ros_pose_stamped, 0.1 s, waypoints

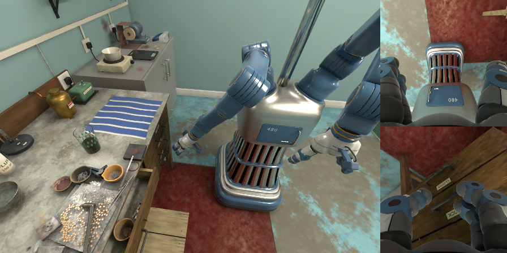R 249 -471 621, 2 -51 -86, 77 -54 34, 32, tips 0 -28 116, 15 26 117, -15 26 117. L 473 -3 910, 0 0 -100, 0 -100 0, 115, tips 0 72 116, 15 -71 117, -15 -71 117. Camera 831 -347 1342, -72 -10 -69, -14 99 1
right_pose: {position: {x: 0.2492, y: -0.4709, z: 0.6209}, orientation: {x: 0.872, y: 0.410, z: -0.102, w: 0.245}}
right_gripper: {position: 0.0317}
right_thumb: {thumb_x: 0.0000, thumb_y: -0.0279, thumb_z: 0.1159}
right_index: {index_x: 0.0153, index_y: 0.0263, index_z: 0.1172}
right_middle: {middle_x: -0.0153, middle_y: 0.0263, middle_z: 0.1172}
left_pose: {position: {x: 0.4726, y: -0.0026, z: 0.9096}, orientation: {x: 1.000, y: 0.000, z: 0.002, w: 0.001}}
left_gripper: {position: 0.1146}
left_thumb: {thumb_x: 0.0000, thumb_y: 0.0720, thumb_z: 0.1156}
left_index: {index_x: 0.0152, index_y: -0.0707, index_z: 0.1173}
left_middle: {middle_x: -0.0152, middle_y: -0.0707, middle_z: 0.1173}

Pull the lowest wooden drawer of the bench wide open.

right_pose: {position: {x: 0.2404, y: -0.4799, z: 0.5883}, orientation: {x: 0.898, y: 0.310, z: -0.098, w: 0.297}}
right_gripper: {position: 0.0319}
right_thumb: {thumb_x: 0.0000, thumb_y: -0.0281, thumb_z: 0.1160}
right_index: {index_x: 0.0153, index_y: 0.0266, index_z: 0.1170}
right_middle: {middle_x: -0.0153, middle_y: 0.0266, middle_z: 0.1170}
left_pose: {position: {x: 0.4730, y: -0.0026, z: 0.9096}, orientation: {x: 1.000, y: 0.000, z: 0.001, w: 0.001}}
